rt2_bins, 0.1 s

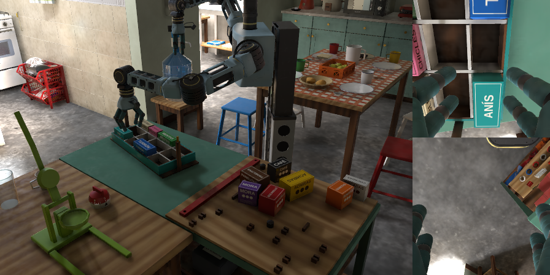R 385 -262 304, 0 0 -100, 0 100 0, 112, tips 19 -66 131, 19 66 131, -19 66 131, -19 -66 131. L 578 240 108, 1 1 -100, 79 61 1, 52, tips 18 34 131, 19 -34 131, -19 -34 131, -19 34 131. Base. Camera 257 1709 779, 0 -89 -45, -100 1 -2

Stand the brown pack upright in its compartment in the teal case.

0 128 128 128 128 128 128 0 128 128 128 128 128 128 128 128 128 128 128 128 111 142 132 128 128 125 136 128 128 128 128 128 128 128 128 128 128 128 128 128 128 128
